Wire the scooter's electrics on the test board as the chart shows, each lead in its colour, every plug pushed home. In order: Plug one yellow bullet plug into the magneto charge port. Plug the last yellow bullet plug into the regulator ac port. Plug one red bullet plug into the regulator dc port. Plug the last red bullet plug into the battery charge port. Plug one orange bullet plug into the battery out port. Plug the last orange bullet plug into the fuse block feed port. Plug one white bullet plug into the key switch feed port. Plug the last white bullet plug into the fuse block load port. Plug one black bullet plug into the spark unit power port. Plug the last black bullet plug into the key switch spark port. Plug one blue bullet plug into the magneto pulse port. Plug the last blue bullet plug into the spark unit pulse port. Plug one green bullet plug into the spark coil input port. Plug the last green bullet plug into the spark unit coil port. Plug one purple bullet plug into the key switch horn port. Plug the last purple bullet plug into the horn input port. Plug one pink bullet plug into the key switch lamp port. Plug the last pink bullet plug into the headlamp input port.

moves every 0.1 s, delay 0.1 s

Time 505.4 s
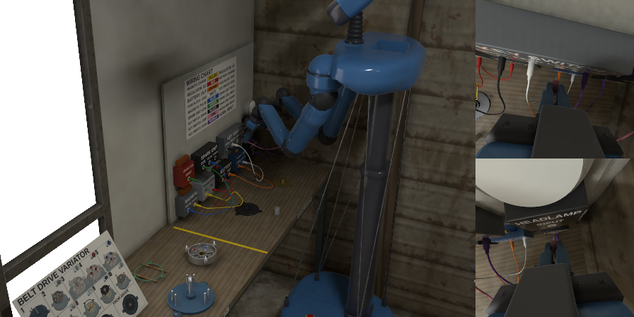C524 R532764935456587522543500590011e611750876 L510765888465592517543500590011e562737810

L500500500
hold
hold
hold
hold
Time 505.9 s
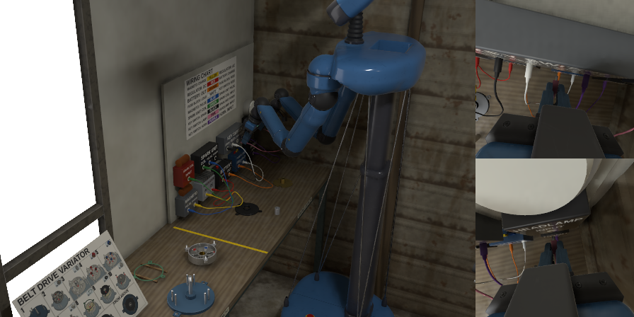C524 R531765936456587522544500590011e611750876 L509765888465592517543500590011e562737810

hold
hold
hold
hold
hold
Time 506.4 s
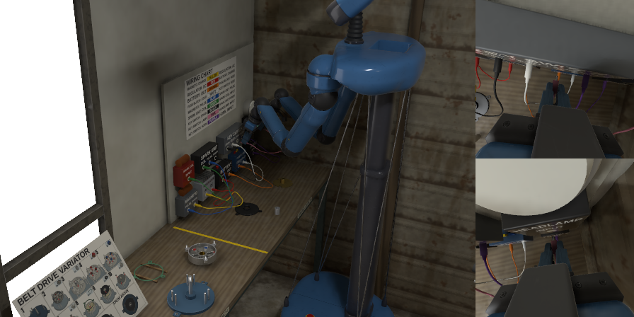C524 R531765936456587522544500590011e611750876 L509765888465592517543500590011e562737810

hold
hold
hold
hold
hold
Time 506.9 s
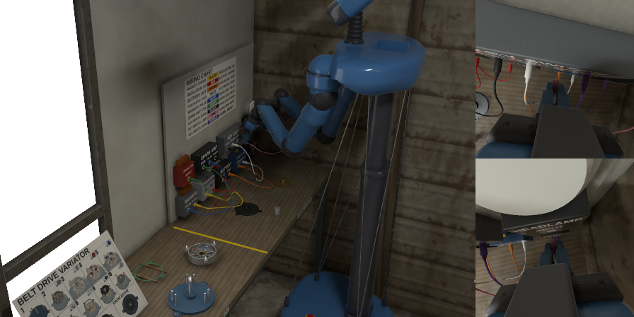C524 R531765936456587522544500590011e611750876 L509765888465592517543500590011e562737810

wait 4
R499500500
R497500501
R496500501
R497500501
R498499501
R498499501
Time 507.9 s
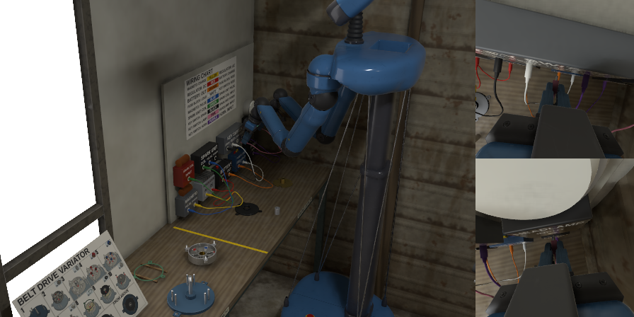C524 R530765936456587522544500590011e610750877 L509765888465592517543500590011e562737810

hold
R499500500
R499500501
R498500501
hold
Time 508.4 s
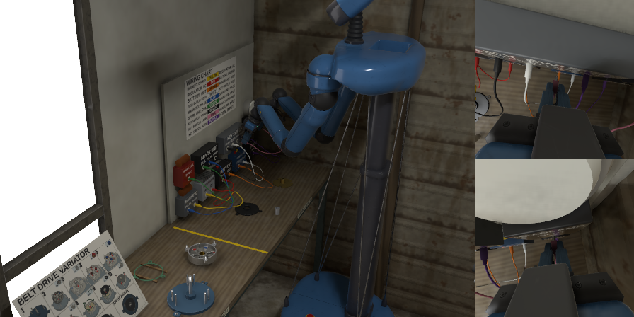C524 R529765937456587522544500590011e609749877 L509765888465592517543500590011e562737810

R499499501
R498499501
R498499501
R498499501
R497499502 L500500500
